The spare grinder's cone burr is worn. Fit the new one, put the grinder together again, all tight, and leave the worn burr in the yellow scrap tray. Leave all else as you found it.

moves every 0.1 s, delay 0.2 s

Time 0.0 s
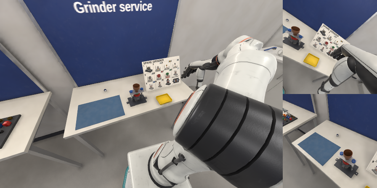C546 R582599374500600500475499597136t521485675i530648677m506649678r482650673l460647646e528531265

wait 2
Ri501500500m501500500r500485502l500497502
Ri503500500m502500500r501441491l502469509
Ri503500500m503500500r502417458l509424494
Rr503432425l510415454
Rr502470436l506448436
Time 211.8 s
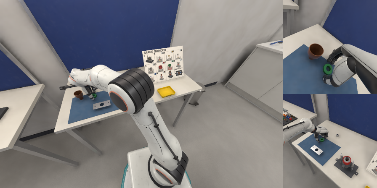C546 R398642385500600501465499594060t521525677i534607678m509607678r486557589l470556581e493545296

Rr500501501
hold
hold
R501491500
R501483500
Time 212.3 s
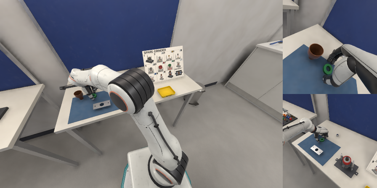C546 R398642385500600501465499594061t521525677i534607678m509607678r486557594l470556585e493545296

R502473500
R505469500m500501500
R514467501
R524468503t500499500i500502500m500502500
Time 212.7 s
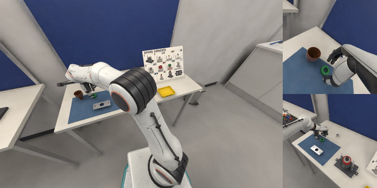C546 R398634385500600501465499594061t521525677i534607678m509607678r486557594l470556585e494544295

R533471504
R538476504t500498500i500502500m500502500
R540478503
R540477503t500498500i500502500m500501500
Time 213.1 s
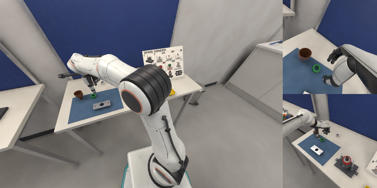C546 R409621386499600501465499594063t521525677i534609678m509609678r486557594l470556585e502540291

R539477503
R538477504t500498500i500502500m500502500
R538477504
R540478504t500498500i500501500
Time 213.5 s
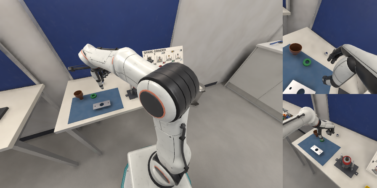C546 R424613388499600501465499594066t521523677i534611678m509610678r486557594l470556585e513535285

R542482504i500501500
R543486505m500501500
R543492505
R544496506t500499500i500501500
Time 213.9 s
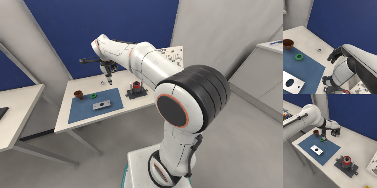C546 R443604390499600501465499594070t521521677i534612678m509612678r486557594l470556585e521533279

R545498506
R545498505t500499500i500501500m500501500
R544498504
R545499504t500499500i500501500
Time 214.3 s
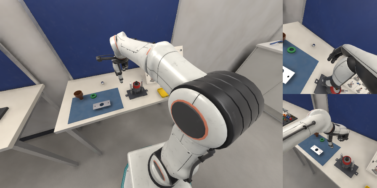C546 R462602393499600501465499594071t521520677i534613678m509613678r486557594l470556585e527532273

R545499505
R542501505
R533508504
R522515503
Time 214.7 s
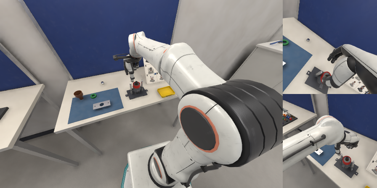C546 R481602395499600501465499594073t521519677i534614678m509614678r486557594l470556585e530532268

R511515501
R503512499
R500506500
R500502500
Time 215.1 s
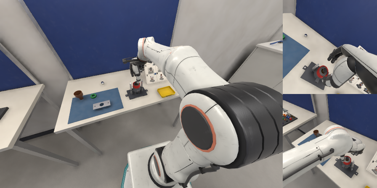C546 R489607396499600500465499594073t521519677i534614678m509614678r486557594l470556585e530532267

hold
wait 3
R500500499
hold
R500500500
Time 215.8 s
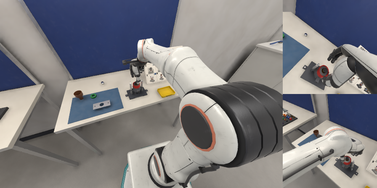C546 R489609396500600501465499594073t521519677i534614678m509614678r486557594l470556585e530532267

hold
hold
R500502499
R500504499t500499500i500501500m500501500
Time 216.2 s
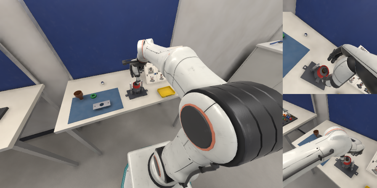C546 R488609396500600501465499594073t521519677i534614678m509614678r486557594l470556585e530532267

R501506499
R501507500
R501509500
R501510500
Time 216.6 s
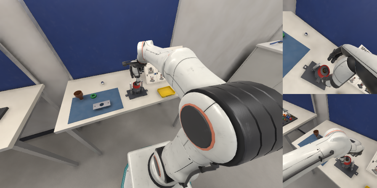C546 R488611396500600501465499594074t521519677i534614678m509614678r486557594l470556585e530532267

R501511500
R500510500
R500510500
R500510499
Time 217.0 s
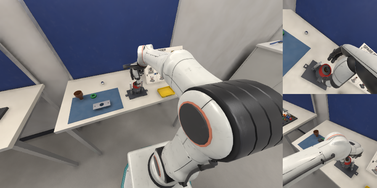C546 R488616396500600500465500594075t521518677i534614678m509615678r486557594l470556585e529532268

R501509499
R501507500
R501506499
R501504499
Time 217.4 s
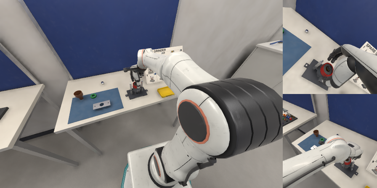C546 R488620396500600501465499594075t521518677i534614678m509615678r486557594l470556585e529532269

hold
hold
Rt500503500i500497500m500497500
Rt500505500i500495500m500495500
Rt500505500i500495500m500495500
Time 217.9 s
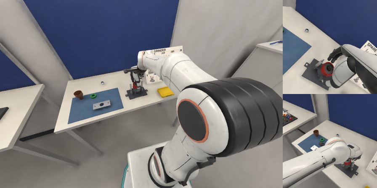C546 R488622396500600501465499594074t521519677i534614678m509614678r486557594l470556585e529532270

Rt500505500i500495500m500494500
Rt500504500i500495500m500494500
Rt500504500i500495500m500494500
Rt500504500i500495500m500494500
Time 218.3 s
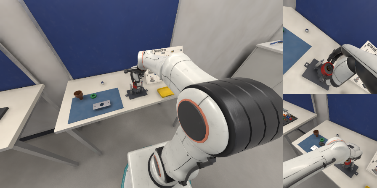C546 R488621396500600501465499594062t521524677i534608678m509607678r486557594l470556585e529532270

Rt500504500i500495500m500494500
Rt500499500i500495500m500499500
Ri500495500
Rt500506499i500499500m500497499
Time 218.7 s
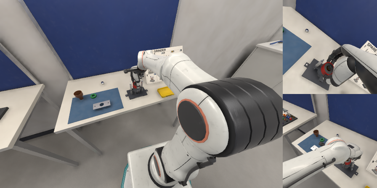C546 R488621396500600501465499594053t521527677i534602678m509602679r486557594l470556585e529532270

Rt501514498i499497499m499493498r500500497l501500497
Rt502521496i499494498m499490497r500500496
Rt502521496i499492498m499489497r500500496l501501496
Ri499491498m500489497r500500496l501501496
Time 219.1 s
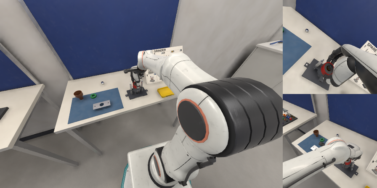C546 R488621396500600501465499594051t521528677i534601678m509601678r486557592l470556583e529532270

R501498500t501519497r500500496
Rr500501496l500501497
Rr500501496l500501497
R500498499
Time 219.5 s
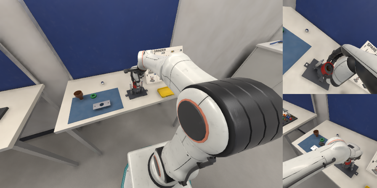C546 R489621396500600501465499594050t522529677i533601678m509601678r486557587l470557578e529532270

Rr500501496l500501497
R500498499
R500498500r499501497l500501497
hold
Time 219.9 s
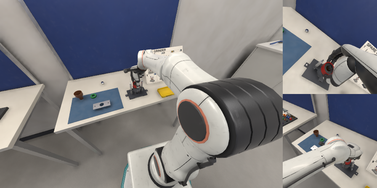C546 R488621396500600501465499594050t522529677i533600678m509601678r486558583l470558575e529532269

Rt500519496r499502498
R501499499
hold
hold
